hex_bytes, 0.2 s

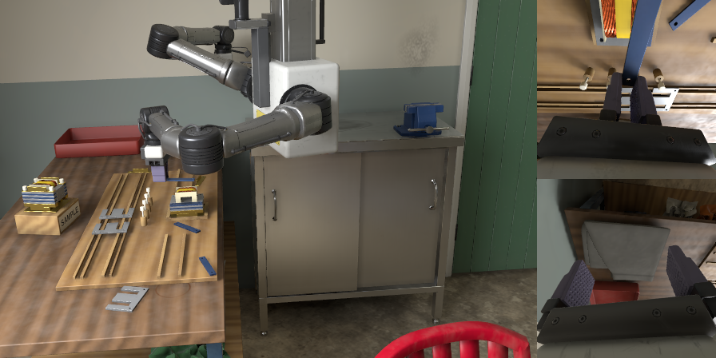R -191 421 2353, 0 100 0, 35 0 -94, 94. L -332 569 1588, 0 100 0, -8 0 -100, 15. Base. Camera 703, -1 35 94, 100 2 0

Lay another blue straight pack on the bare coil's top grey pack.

8008008008008008000007EB6838C780280768EFFF800800800
